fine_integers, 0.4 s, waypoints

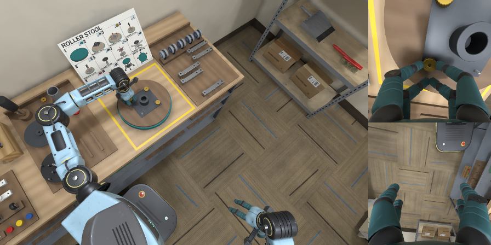R 376 -303 1048, 0 0 -100, 0 100 0, 112, tips 19 -66 131, 19 66 131, -19 66 131, -19 -66 131. L 453 458 848, 0 0 -100, 3 -100 0, 20, tips 19 18 131, 19 -18 131, -19 -6 128, -19 6 128. Base. Camera 220 -29 1861, 32 17 -93, 66 -75 9
37620,-30315,104832,2,-31396,-12,11170,1859,-6584,13116,1857,6569,13122,-1857,6569,13122,-1857,-6569,13122,45299,45846,84842,-31406,-480,56,2012,1866,1804,13066,1857,-1828,13080,-1857,-628,12774,-1857,602,12776,0,0,0

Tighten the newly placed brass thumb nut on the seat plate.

37646,-30302,104825,3,-31406,-14,11170,1859,-6583,13117,1857,6567,13123,-1857,6567,13123,-1857,-6567,13123,46257,47501,84868,-26912,16293,13,554,1849,866,12736,1857,-439,12560,-1857,-32,12505,-1857,8,12507,-7,12,-1
